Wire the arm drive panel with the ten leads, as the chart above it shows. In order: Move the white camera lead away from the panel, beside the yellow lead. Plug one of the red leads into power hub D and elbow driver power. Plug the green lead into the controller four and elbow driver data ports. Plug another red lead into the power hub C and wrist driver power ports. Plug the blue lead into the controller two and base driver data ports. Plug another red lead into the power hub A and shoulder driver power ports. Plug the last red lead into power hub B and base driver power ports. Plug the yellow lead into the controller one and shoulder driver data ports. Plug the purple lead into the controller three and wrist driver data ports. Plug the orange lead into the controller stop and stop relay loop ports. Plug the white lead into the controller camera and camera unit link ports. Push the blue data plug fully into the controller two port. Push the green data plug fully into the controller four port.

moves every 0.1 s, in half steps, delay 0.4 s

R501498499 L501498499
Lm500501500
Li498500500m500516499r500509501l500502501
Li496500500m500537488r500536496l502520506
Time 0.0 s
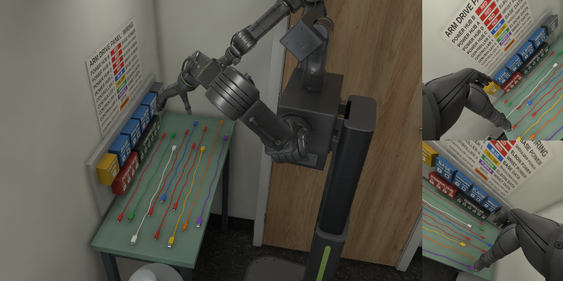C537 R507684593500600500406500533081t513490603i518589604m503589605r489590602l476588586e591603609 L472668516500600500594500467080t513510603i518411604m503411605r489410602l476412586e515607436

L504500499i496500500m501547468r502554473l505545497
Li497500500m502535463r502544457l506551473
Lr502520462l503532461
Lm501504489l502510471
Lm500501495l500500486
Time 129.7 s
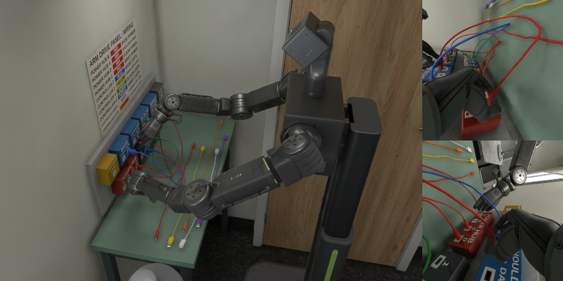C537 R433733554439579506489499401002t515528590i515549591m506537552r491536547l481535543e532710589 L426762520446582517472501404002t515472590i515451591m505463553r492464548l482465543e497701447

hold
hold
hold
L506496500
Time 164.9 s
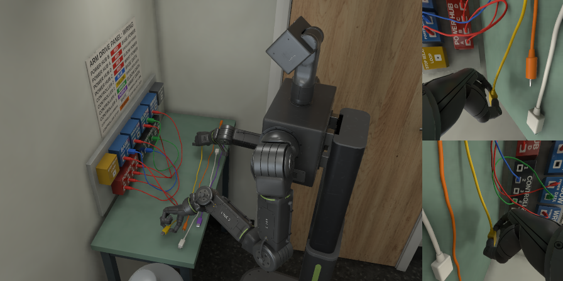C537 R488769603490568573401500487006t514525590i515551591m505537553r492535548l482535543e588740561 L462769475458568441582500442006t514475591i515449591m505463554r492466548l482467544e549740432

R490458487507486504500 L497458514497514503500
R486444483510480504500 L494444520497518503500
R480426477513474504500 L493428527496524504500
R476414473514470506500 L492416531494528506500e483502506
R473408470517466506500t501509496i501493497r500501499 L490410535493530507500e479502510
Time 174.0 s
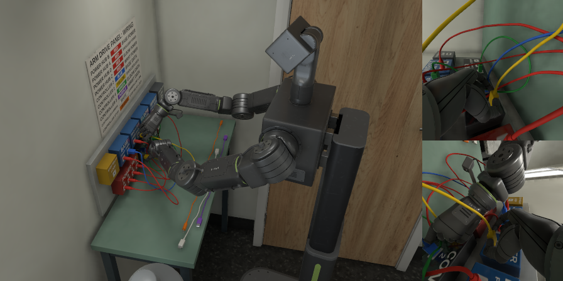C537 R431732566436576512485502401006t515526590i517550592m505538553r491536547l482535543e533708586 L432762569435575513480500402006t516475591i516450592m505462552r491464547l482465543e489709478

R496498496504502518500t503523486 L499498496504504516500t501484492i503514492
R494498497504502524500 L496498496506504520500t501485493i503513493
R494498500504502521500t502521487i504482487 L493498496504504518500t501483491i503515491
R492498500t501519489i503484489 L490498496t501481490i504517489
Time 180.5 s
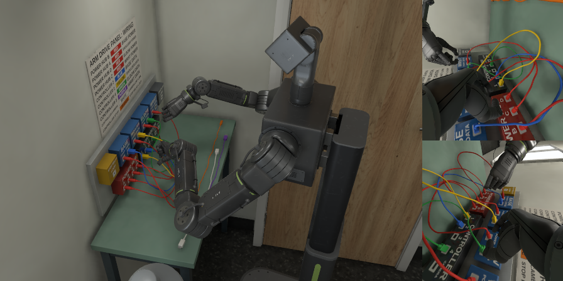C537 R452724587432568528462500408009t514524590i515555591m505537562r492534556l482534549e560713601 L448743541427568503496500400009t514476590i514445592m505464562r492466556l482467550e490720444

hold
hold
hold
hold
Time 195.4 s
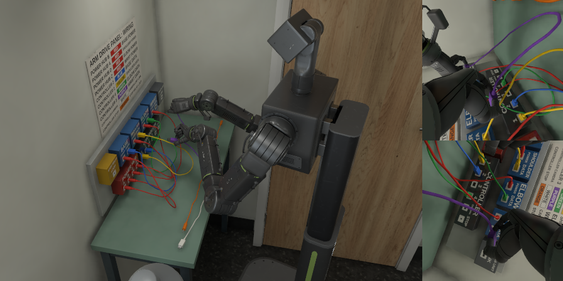C537 R459730616458548577412500452006t515526590i515552592m505538553r491536547l482535543e565734581 L461743573417556503497500400006t515475591i516449591m506462552r491464547l481465542e511733478

R499498499499496499500 L499502504499502499500
R496498499497490497500e500490531 L496508510499504499500
R493500499494482494500e503480557 L490514518500506497500
R490502499492476492500 L487520524500508494500
R486502500490468490500t501509496i502492496 L483524534500512494500
R483502500487462487500t501511495i502490495 L480530540500514492500
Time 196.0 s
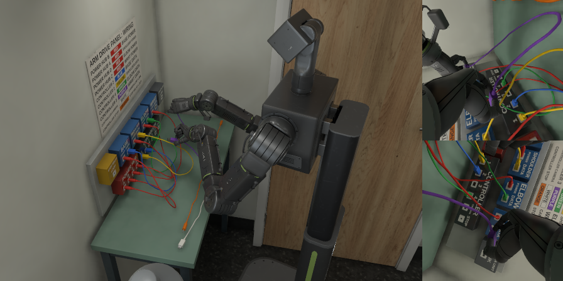C537 R459730616458548577412500452006t515526590i515552592m505538553r491536547l482535543e565734581 L461743573417556503497500400006t515475591i516449591m506462552r491464547l481465542e510733478

R480502500487458487500t501512494i502489494 L477534542500516492500t501490496i501509496
R480502500486456486500t501514493i502487493 L476534544499516490500t501488495i501511495
R480502500484456487500t502515492i503486492 L473536538497516489500t501486494i502512494
R479500501484456487500t502517491i503484491 L473534530496514484500t502484492i503514492
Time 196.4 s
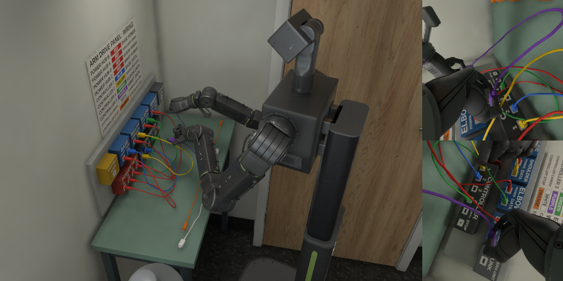C537 R456731616450553569420502440006t515526590i515552592m505538553r491536547l482535543e565730593 L459747578419558506492500400006t515475590i516449591m506462552r491464547l481465542e508731481

R480498506486454486500 L472534520494514483500t502482491i503515491
R482496510489454486500 L469530511493512482500t502482490i501516490
R482496513490454487500i504483490 L467530507491512480500
R483494514491454489500 L463528506490510482500
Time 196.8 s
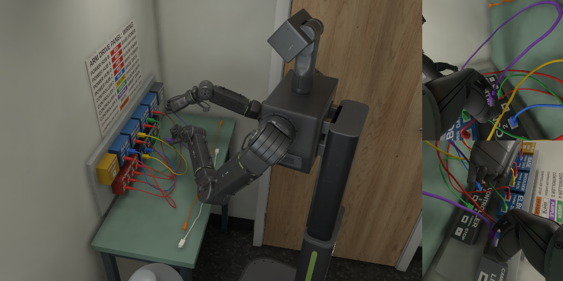C537 R453732615442560554433503426006t515527590i515551592m505538553r491536547l482535543e563724601 L455752584422562511485499401006t515474591i515449592m506462552r491464547l481465542e504728485

R483494514491456489500 L458524506493508484500
R484494513493460490500 L455520506494506489500
R487496510494466492500 L459514504
R492496508496472493500t502516492i503485491 L466508503
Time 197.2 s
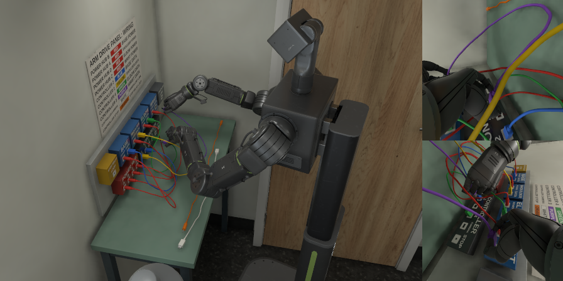C537 R449733616436568535453502411005t515527590i515551592m505538553r491536547l482535543e557716607 L451758587429569514478497402005t514474591i516449592m506462552r491464547l481465542e499723488

R496496504497480494500t502514493i503486492 L476504501t504484492i502515491
R499496501499488496500t501509496i502491495m500500499 L483500500t503489495i500510494
R501496499500494497500i501491496 Lt503492496i501508495
Li502508496
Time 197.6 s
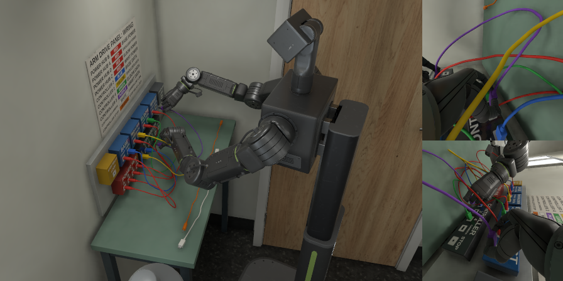C537 R446733618434573517475500403005t515526590i515551592m505538553r491536547l482535543e548707608 L444762589435575514474495404005t513474591i517449592m506462552r491464547l481465542e494717493

Rt501509496 Lt501491496
hold
hold
hold
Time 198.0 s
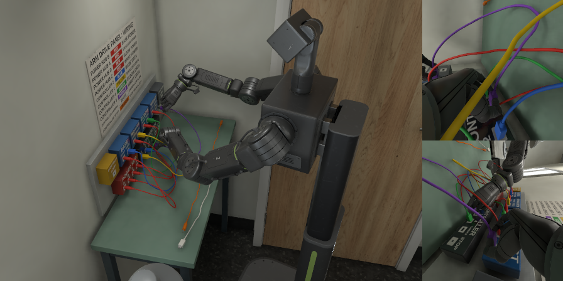C537 R445732619434575510483499401006t515526591i515551592m505538552r491536547l482535543e544703608 L440763590435575514474495404006t515474591i515449592m506462552r491464547l481465542e493714495

hold
hold
hold
R501498496500502497500 L500498497503496500500
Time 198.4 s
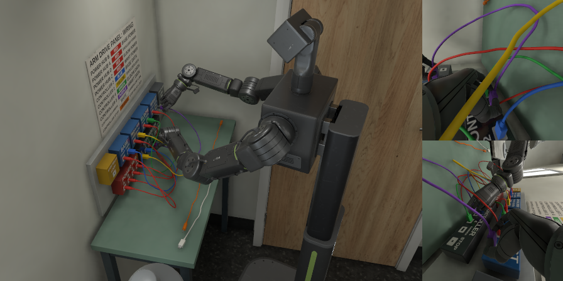C537 R445732619434575510484499401006t515526591i515551592m505538552r491536547l482535543e543702608 L440763590435575514474495404006t515474591i516449592m506462552r491464547l481465542e493714496

R499498496500502494500 L497496497506494500500
R499498496499504493500 L497496497507492501500
R497496497499504493500 L497496497507494501500
R496496499 L496496499
R493496499 L494496500
R490498499 L492498500
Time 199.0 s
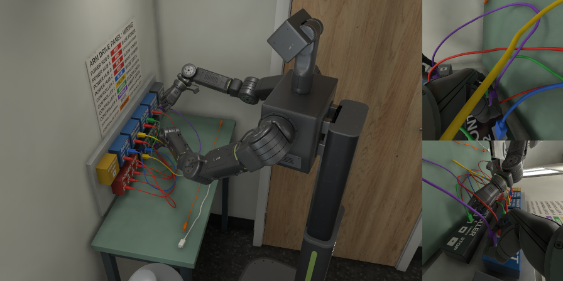C537 R445732619435575510483499401006t515526591i515551592m505538552r491536547l482535543e543702608 L440763590435575514475496403006t515474591i516449592m506462552r491464547l481465542e493715496

R489500500 L489498500
R489498500 L490498499
R492498497 L492496497
R494498497 L494496497
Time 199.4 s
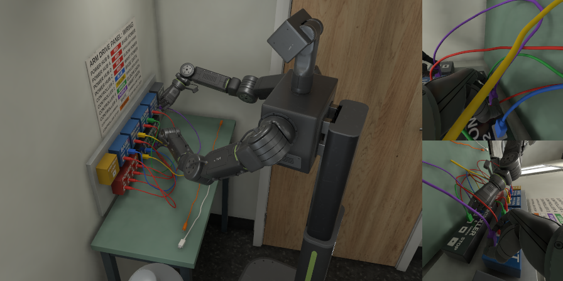C537 R444732619438577511482499402006t515526591i515551592m505538552r491536547l482535543e541700607 L439762590434574514478499403006t515474591i516449592m506462552r491464547l481465542e494715496

Li501509496
Rt500510495i502490494m500500501 Lt500489495i501511495
Rt500512495i502488493 L499500499t501487493i502512493
R500498497t501514494i503487492 Lt501485492i502514492
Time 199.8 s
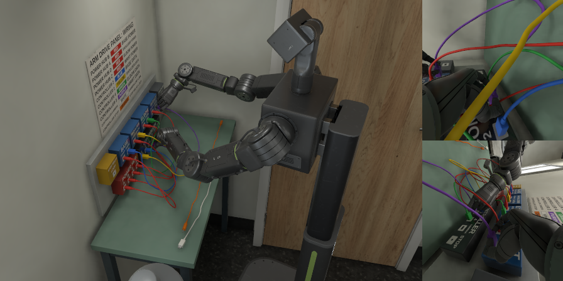C537 R442733620438578511482499402006t515526591i515551592m505538552r491536547l482535543e538698606 L437762590434574514478499403006t515474591i516449592m506462552r491464547l481465542e493714497

Rt501516492i503485491 Lt501483491i502515491
Rt501517491i504484490 Lt501481490i499516490
Rt501518490i504483489
Lt501481490
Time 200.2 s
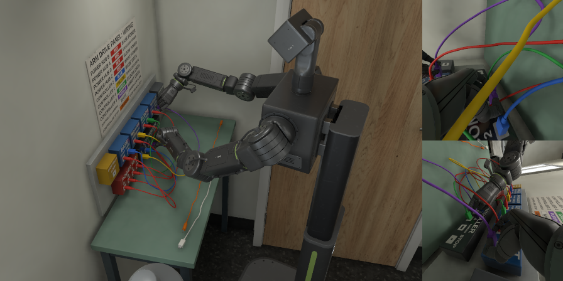C537 R442732620438578511482499402006t515526590i515551592m505538553r491536547l482535543e538697606 L437762590434574514478499403006t516474591i517449592m506462552r491464547l481465542e493713497

hold
hold
R500498497503500508500t501520489i504481487 L499498496503500506500t501479487i504519487l500500501
R500500497504498518500t502523486i505479484 L496498496504502513500t502476485i505521485
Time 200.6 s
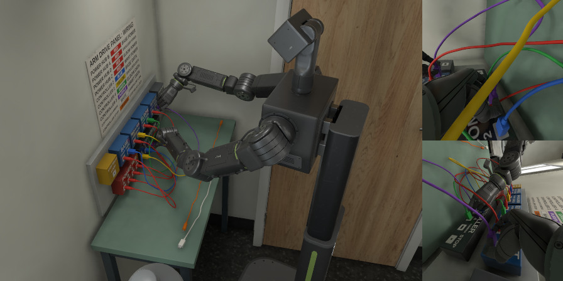C537 R442732620438577511482499402006t515526591i515551592m505538553r491536547l482535543e538697606 L437762590434574514478499403006t516474591i515449592m506462552r491464547l481465542e493713497

R497500497506498525500 L494498494504504518500
R496498499506498528500i505478484 L494498494504506518500i505521484
R493498499504498521500t501522487i504480485 L492498494503506514500t502476484
R489498500 L487498496
R486498500501498507500t502523486i505478484 L483498497
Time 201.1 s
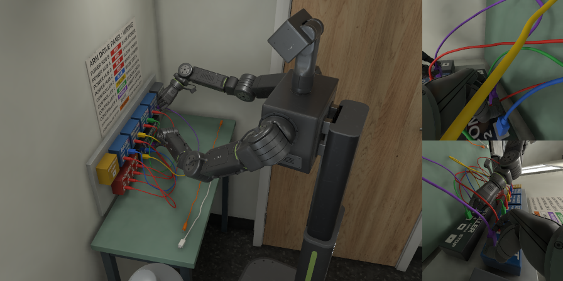C537 R442732620435575511482499402006t516526591i515551592m505538553r491536547l482535543e539699606 L437762590432572515478499403006t516474591i515449592m506462552r491464547l481465543e493714497

R483498500 L479500499501502501500
R480500500 L476500499
R479500501 L473500499500502500500
R476502501 L473502499500502500500
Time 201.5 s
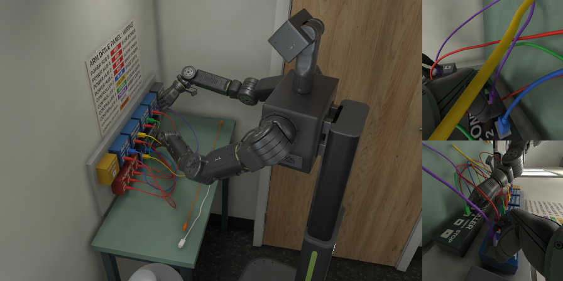C537 R441732620426566512483499401006t516526591i516551592m505538553r491536547l482535543e541702606 L436762590427566518475498403005t516474591i515449592m506462552r491464547l481465543e494715496

R476502501 L473502499
R479502501 L475502497
hold
R486502500 L483504497
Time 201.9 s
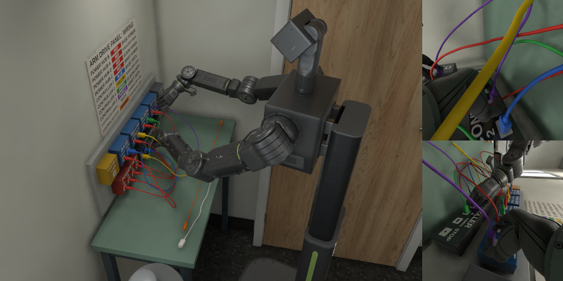C537 R440732620425565512484500401006t517526591i515551592m505538553r491536547l482535543e539700605 L435762591427566518474499403005t518474591i515449592m506462552r491464547l481465543e493713497

R489502500 L486504497
hold
hold
hold
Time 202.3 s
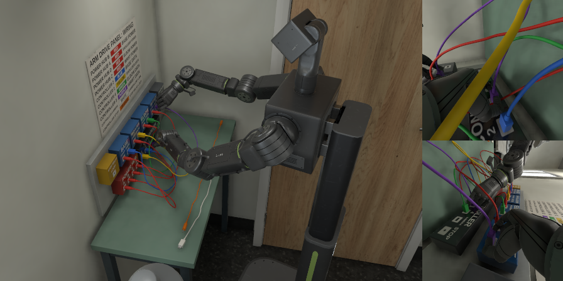C537 R439732620425565512484500401006t517526591i515551592m505538553r491536547l482535543e537698605 L434761591427565519474498404005t519474590i515449592m506462552r491464547l481465543e492712498

hold
L487504496501494499500
L487504496501490499500
L486504497501484499500e507500510
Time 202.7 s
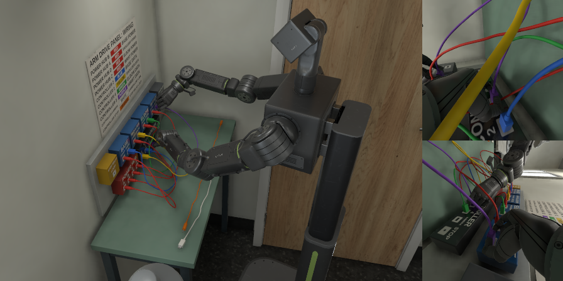C537 R439732620425565512484500401006t517526591i515551592m505538553r491536547l482535543e538699605 L434761591427565519474498404005t519474591i515449592m506462552r491464547l481465543e492712498

L484504496500482500500e506496511
L483504497
L482504496500490500500
L480504497
Le493488507
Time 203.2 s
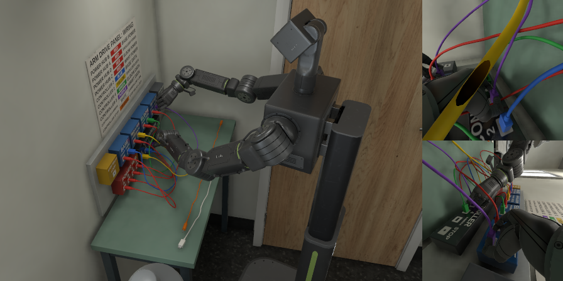C537 R439732620425565512484500401006t517526591i515551592m505538553r491536547l482535543e538699605 L434762591426566515478499402005t518474591i515449592m506462552r491464547l481465543e494713499

L482504496499496499500
hold
L484504496e490488501
L486504494e490490501
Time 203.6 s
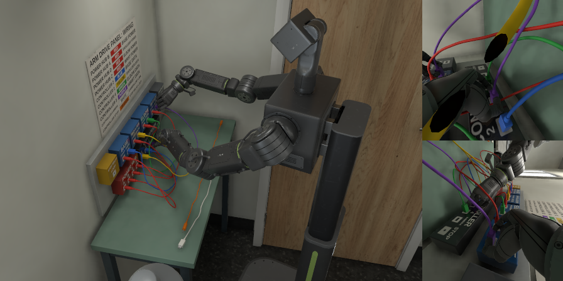C537 R439732620425565512484500401006t517526591i515551592m505538553r491536547l482535543e538699605 L434761591425565512483499402005t518474591i515449592m506462552r491464547l481465543e494713499

Le492490500
hold
hold
hold
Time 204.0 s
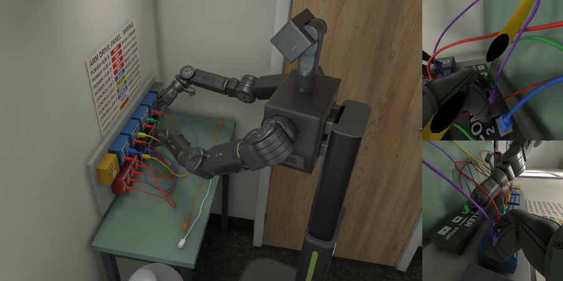C537 R439732620425565512484500401006t517526591i515551592m505538553r491536547l482535543e538699605 L434761591426566512483499401005t518474591i515449591m506462552r491464547l481465543e493712499

hold
R493502499 L493504493
R500502497t500519490i503483490 L499504493t501476484i505522485
Rt500507497i501493497 L500504492t499481489i503517490m500500502r500500501l501500501
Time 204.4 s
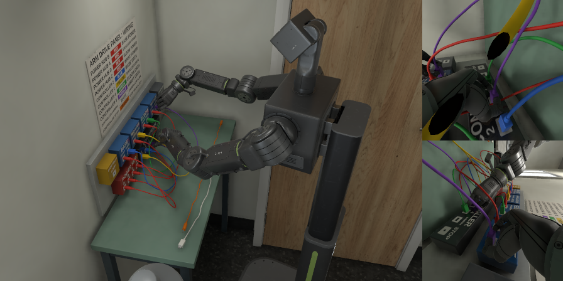C537 R439732620425565512484500401006t517526591i515551592m505538553r491536547l482535543e538699605 L434761591426566512483499401005t518474591i515449591m506462552r491464547l481465543e492711499

R501502496t500499500i500501500 Lt497493496i501506497m500500505r501502505l501501502
Rt500498500 L500502492t497501500i500497500m500499507l501502506
R501498496t500498500i500502500 L501500493t497503500i499496500m500501508r500501507l500501504
R503494497t500498500i500502500 L500494494t498503500i499496500
R504488496 L500490494t497504500r500500503l500500501
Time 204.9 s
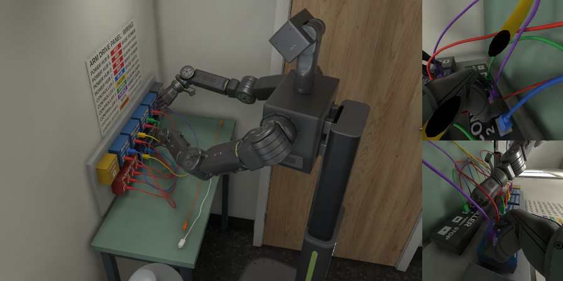C537 R439732620425565512484500401006t517526591i515551592m505538553r491536547l482535543e539700605 L434762591426566512484499401005t518474591i515449592m506463553r491464547l481465543e492712498

Rt500499500 Lt497504500l500500501
Rt499501500i499502500m500499503r500499503l500500502 Li500498500
Rt498501500i499501500m500500505l500499503 Lt498504500i500499500l501500501
Rm500500505r500498506l500498505 Li500501500l501501501
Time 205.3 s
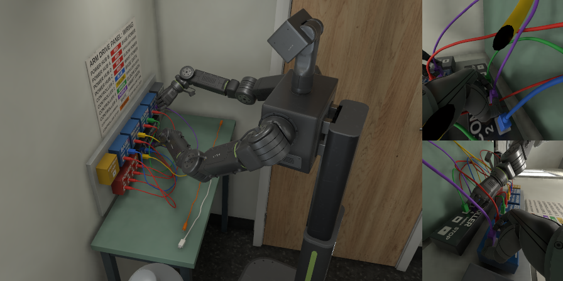C537 R439732620425566512484500401010t517523590i515553592m505538553r491536547l482535543e540701606 L434762590426566511484499401006t516474590i515446591m506464562r491466555l481466548e492713497

Rm500500505r500500503 Lt500502500l500500501
Rt499501500m500499504r500500503l501499503 L503498497t501500500l500500501
Rr500500502
hold
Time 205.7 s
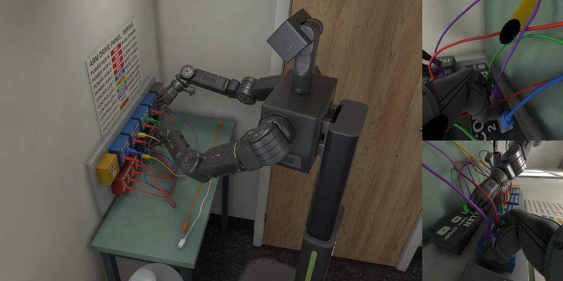C537 R439731620425566512484500401010t516523590i515555592m505537556r491535549l482534544e540701606 L434761590426566511484498401010t513477590i514444592m506464562r492466555l482467549e492713496

Lt501499500
Lt502499500
Lt502499500
Lt502499500
hold
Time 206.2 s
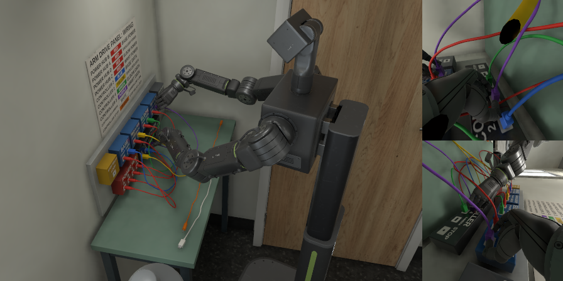C537 R439731620425566512484500401009t515524591i514555592m505536561r491534554l482533549e540701606 L434761590426566511484498401011t513478590i514445592m506464562r492466555l482467550e492713496

hold
R504494496500504500500 L507494496
R508490494500508500500 L510490496
R514484491500516500500 L518484493501500501500t501499501
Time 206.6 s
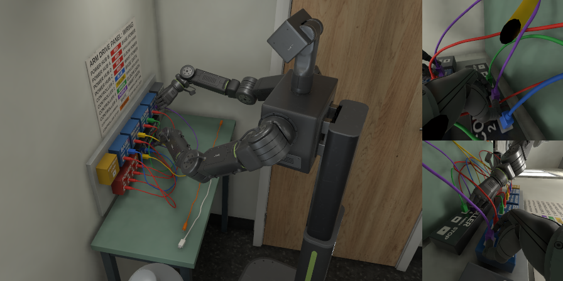C537 R439731620425566512484500401009t515524591i514555592m505536561r491534554l482533549e540701606 L434761590426566511484498401010t514477590i514445592m506464562r492466555l482467550e492713496

R518476487500522500500 L525476491t500499501
R525470483500530500500 L533468490503500500500t499500500
R530466479500538500500r500500501e548544503 L541462490
R530468476500544500500m500500501l500500501 L548462489503498497500
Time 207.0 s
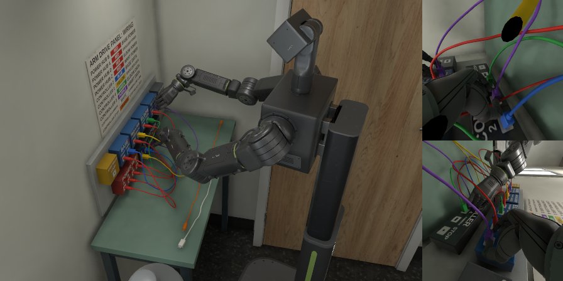C537 R440730620426566514481500402009t515524591i514555592m505536561r491534554l482533549e541702606 L434760590426566511484498401009t515476590i514445592m506464562r492466555l482467550e492713496

R528474474500548500500 L555462487501496499500
R525480472500548500500r500500501 L557464486500494497500
R525484472499550499500 L559466486500492497500
R525486469497550500500 L561468484500490494500
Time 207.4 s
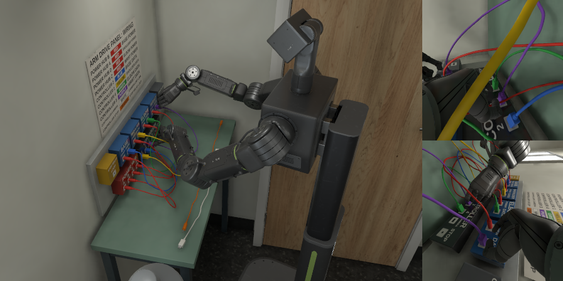C537 R444725618431566529462500407009t515524591i514555592m505536561r491534554l482533549e551710608 L441755589426566511484500401009t515476590i514445592m506464562r492466555l482467550e492716491

R525488472497550500500 L561470482500488497500
R525488472499550499500 L558472473500484497500
R525488472499550499500 L552474465500482497500
R531488469499550499500 L548478457499478499500
